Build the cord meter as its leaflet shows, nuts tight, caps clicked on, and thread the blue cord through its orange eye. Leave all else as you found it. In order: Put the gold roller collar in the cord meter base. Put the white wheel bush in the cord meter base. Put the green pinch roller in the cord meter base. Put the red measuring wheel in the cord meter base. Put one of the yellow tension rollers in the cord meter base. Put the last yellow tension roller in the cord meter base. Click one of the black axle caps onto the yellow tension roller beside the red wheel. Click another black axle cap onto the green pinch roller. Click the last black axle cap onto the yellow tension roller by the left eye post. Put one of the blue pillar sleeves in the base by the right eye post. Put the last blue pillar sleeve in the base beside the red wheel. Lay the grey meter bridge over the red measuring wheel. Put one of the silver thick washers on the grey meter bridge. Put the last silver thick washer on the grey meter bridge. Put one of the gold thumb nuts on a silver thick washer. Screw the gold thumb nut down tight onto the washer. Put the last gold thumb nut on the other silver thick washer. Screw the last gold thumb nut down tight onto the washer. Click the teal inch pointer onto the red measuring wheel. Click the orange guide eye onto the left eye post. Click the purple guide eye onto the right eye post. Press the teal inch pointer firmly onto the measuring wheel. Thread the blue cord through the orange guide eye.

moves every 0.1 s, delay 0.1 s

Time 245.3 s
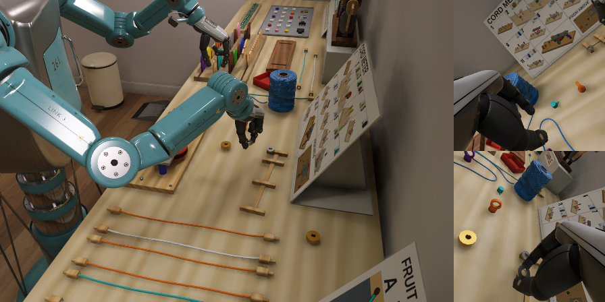C536 R511640453501600500563499578007t515531624i516561625m507545562e445607389 L489617526500600499401500511017t515475624i515431626m507456574e409603560

R464492492
R464492492
R465492492
R466492492
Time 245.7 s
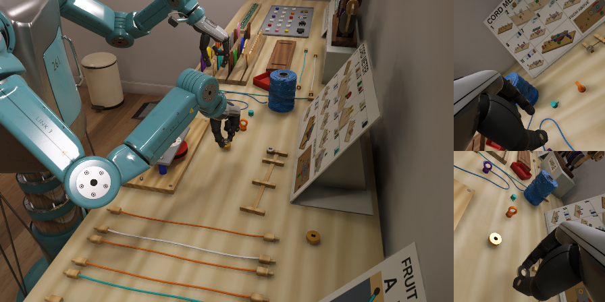C536 R496637450501600500563499578007t515531624i516561625m507545562e438612380 L489617526500600499401500511017t515475624i515431626m507456574e409603560

R465492492
R465492491
R465493491
R464494492
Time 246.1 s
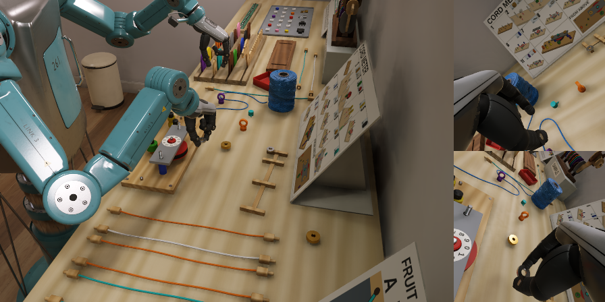C536 R481633446501600501563499578007t515531624i516561625m507545562e431614372 L489617526500600499401500511017t515475624i515431626m507456574e409603560

R464496493
R464499494
R465502495
R469503496
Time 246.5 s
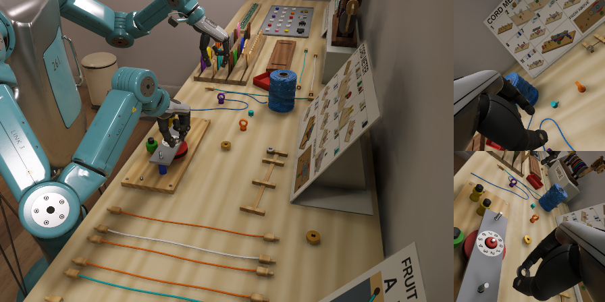C536 R466632442501600500563499578007t515531624i516561625m507545562e423615366 L489617526500600499401500511017t515475624i515431626m507456574e409603560

R475503497
R485506499
R494508500
R499506500
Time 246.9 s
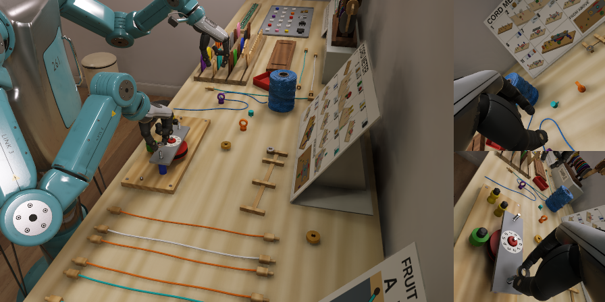C536 R457634441500600500563499578007t515531624i516561625m507545562e416616362 L489617526500600499401500511017t515475624i515431626m507456574e409603560

hold
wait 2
R500501500
R500503499
R500504499
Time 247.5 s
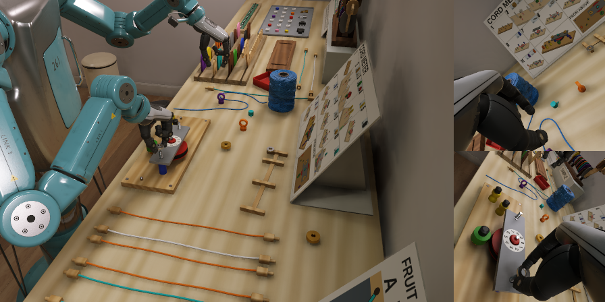C536 R456635441500600500563500578007t515531624i516561625m507545562e415616362 L489617526500600500401500511017t515475624i515431626m507456574e409603560

R500504499
R500503499
R500503500
R500503500
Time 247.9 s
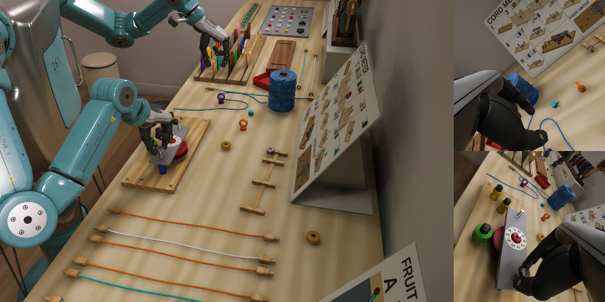C536 R456637441500600500563500578007t515531624i516561625m507545562e414616361 L489617526500600500401500511017t515475624i515431626m507456574e409603560

R500503500
R500502500
R500502500
R500502500
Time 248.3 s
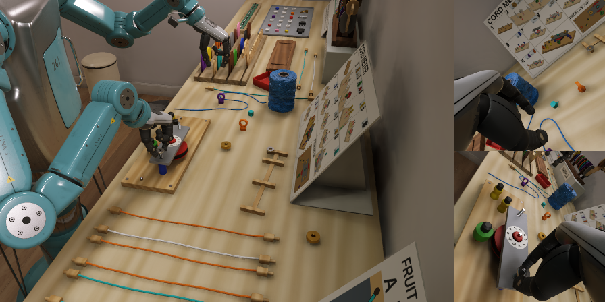C536 R456638441500600500563500578007t515531624i516561625m507545562e413616361 L489617526500600500401500511017t515475624i515431626m507456574e409603560

R500502500
R500502500
R500503500
R500503500
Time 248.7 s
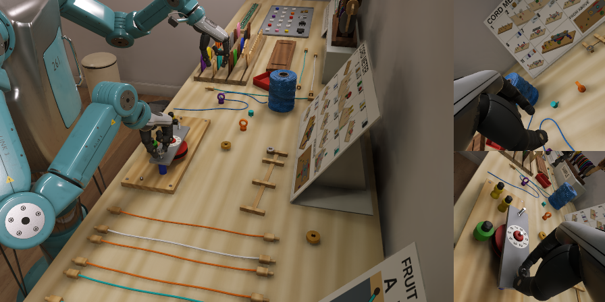C536 R456639441500600500563500578007t515531624i516561625m507545562e413616361 L489617526500600500401500511017t515475624i515431626m507456574e409603560

R500503500
R500503500
R500503500
R500502500
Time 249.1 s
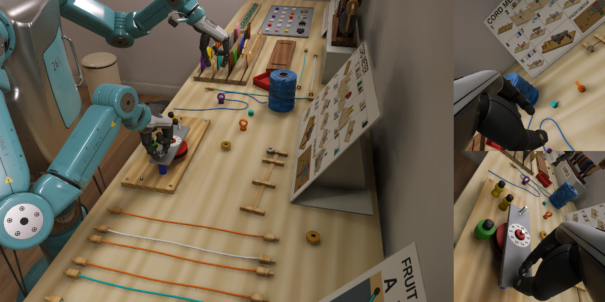C536 R456640441500600500563500578007t515531624i516561625m507545562e412616361 L489617526500600500401500511017t515475624i515431626m507456574e409603560

R500502500
R500502500
hold
hold
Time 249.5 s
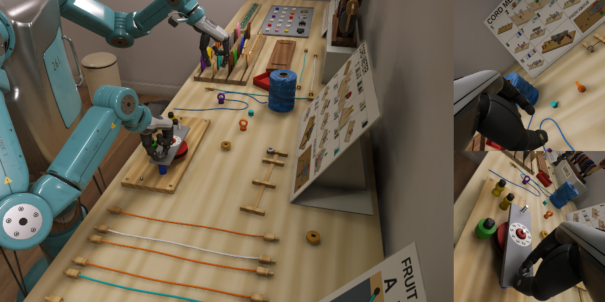C536 R456641441500600500563499578007t515531624i516561625m507545562e411616361 L489617526500600500401500511017t515475624i515431626m507456574e409603560

Rt501506499i501494499
Rt500499500i500499500
Ri500501500
Rt500499500i500502500
Rt500498500i500502500
Rt500498500i500503500
Rt500497500i499504500
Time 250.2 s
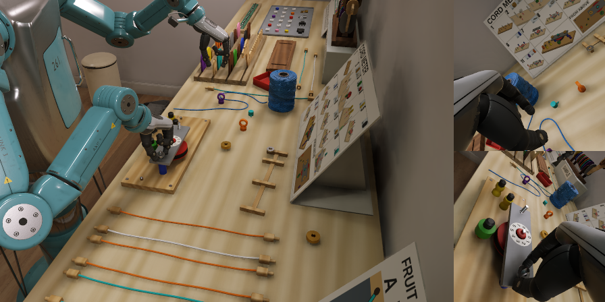C536 R456641441500600500563499578010t515528625i516563626m507545562e411616361 L489617526500600500401500511017t515475624i515431626m507456574e409603560

Rt500498500i499505500
Rt500499500
Ri500503500
Rt500498500i500506500m500499504
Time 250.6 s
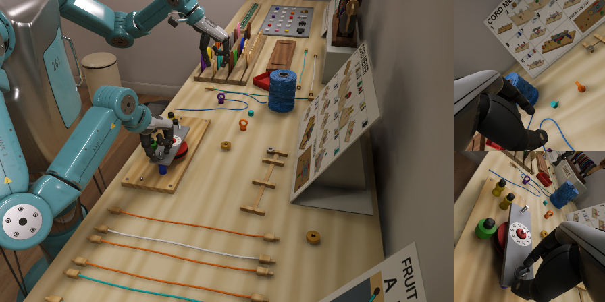C536 R456641441500600500563500578015t515526625i515567625m507545562e411616361 L489617526500600500401500511017t515475624i515431626m507456574e409603560

R500500500m500499506
Ri500505500m500500507
Rm500500506
Ri501500500m500500505
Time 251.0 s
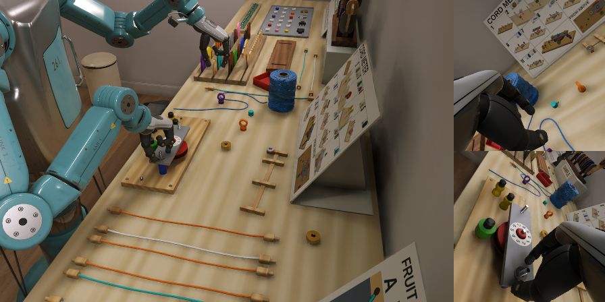C536 R456641441500600500563500578018t515525625i515571625m507544567e411616360 L489617526500600500401500511017t515475624i515431626m507456574e409603560

Ri500498500m500499504
Ri500497500
R500496500
R500490500
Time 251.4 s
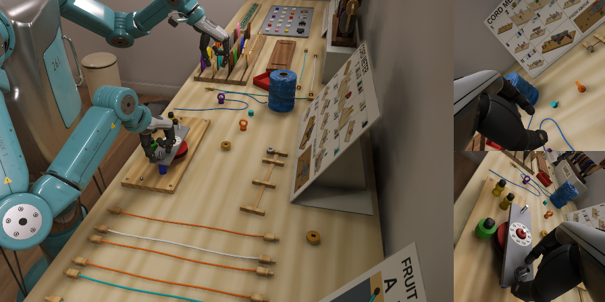C536 R456641441500600500563500578018t515524625i515571625m507543574e411616361 L489617526500600500401500511017t515475624i515431626m507456574e409603560

R501485500
R504481501
R514483502
R526490503
